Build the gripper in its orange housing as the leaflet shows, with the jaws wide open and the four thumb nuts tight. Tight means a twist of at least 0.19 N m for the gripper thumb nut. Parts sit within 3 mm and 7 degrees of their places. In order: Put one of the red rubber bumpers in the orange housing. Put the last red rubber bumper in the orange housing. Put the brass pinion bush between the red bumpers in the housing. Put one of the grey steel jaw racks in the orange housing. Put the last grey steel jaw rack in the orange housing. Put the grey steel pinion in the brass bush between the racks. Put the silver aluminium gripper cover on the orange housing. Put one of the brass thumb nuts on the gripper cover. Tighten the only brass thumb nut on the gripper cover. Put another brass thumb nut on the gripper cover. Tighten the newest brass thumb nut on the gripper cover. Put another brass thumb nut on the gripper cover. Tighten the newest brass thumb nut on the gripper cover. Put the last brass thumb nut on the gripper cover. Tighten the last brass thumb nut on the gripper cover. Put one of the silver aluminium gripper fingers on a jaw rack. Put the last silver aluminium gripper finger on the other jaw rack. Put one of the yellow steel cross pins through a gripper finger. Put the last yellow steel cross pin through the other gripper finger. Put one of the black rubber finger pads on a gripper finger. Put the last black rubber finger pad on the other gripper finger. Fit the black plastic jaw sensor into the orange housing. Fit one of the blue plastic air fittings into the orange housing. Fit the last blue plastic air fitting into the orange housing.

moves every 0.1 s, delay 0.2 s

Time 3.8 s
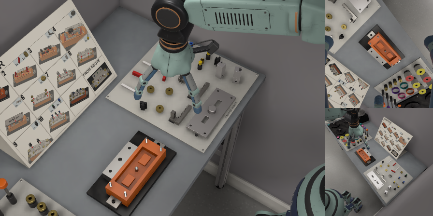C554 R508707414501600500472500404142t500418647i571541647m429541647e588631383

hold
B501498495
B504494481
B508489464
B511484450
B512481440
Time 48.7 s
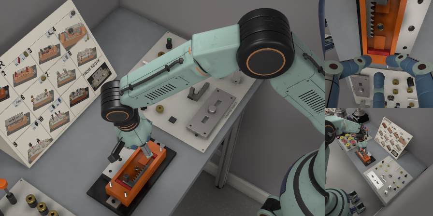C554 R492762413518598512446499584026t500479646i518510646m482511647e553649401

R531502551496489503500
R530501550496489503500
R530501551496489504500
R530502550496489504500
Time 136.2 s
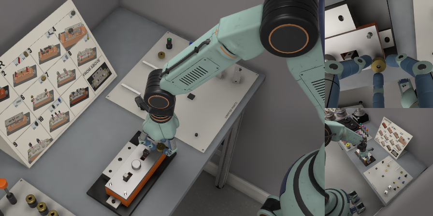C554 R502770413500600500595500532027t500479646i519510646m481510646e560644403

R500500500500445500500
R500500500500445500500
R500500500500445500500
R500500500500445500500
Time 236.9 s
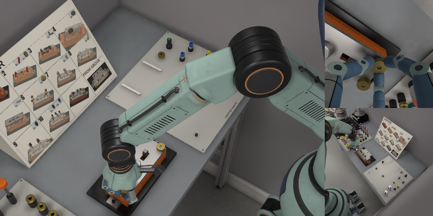C554 R478771378501600500434500425018t500484646i515509646m485509646e545654388

R499499500500554500500
R499499500500555500500
R499499500500555500500
R499499500500556500500
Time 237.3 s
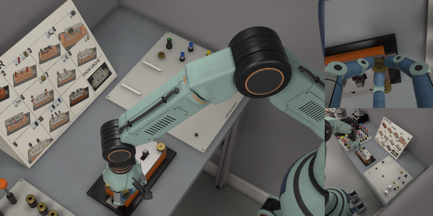C554 R478771378501600500400501496018t500484646i515508646m486509646e545655387

R499499500500555501500
R500499501500554501500
R500499501500549500500
R499499501500540500500
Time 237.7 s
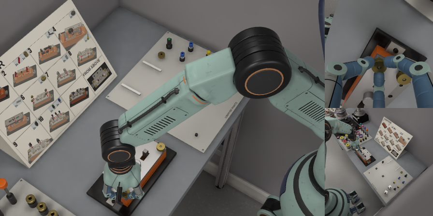C554 R478771378501600500423500563017t500484646i515508646m485509646e545654387

R499499501500531500500
R500499501500526500500
R500499501500522500500
R499499501500518500500i467484475m531480475
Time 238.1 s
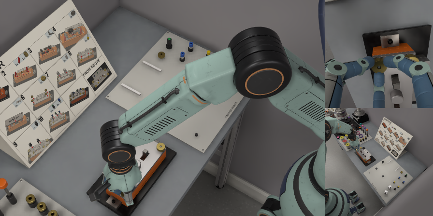C554 R478771378501600500479500598018t500484646i515508646m486509646e545655387

R499499501500515500500
R500499501500513500500
R500499501500512500500
R500499501500510500500
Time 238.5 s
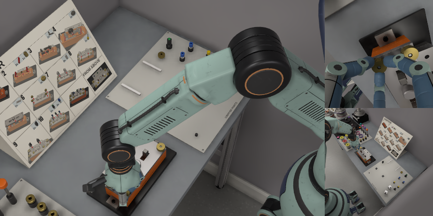C554 R478771378501600500505500600018t500484646i516508646m486510646e545655387

R499499501500508500500i466485475m530478475
R499499501500505500500
R500499501500503501500
R500499501500503501500
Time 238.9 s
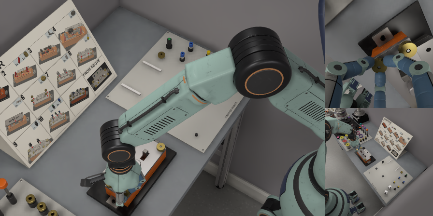C554 R478771378501600500518500598018t500484646i516507646m487511646e545655387

R500499501501503500500i465487475m529476475
R500499501501503500500
R500499501500502500500
R500499501500502500500
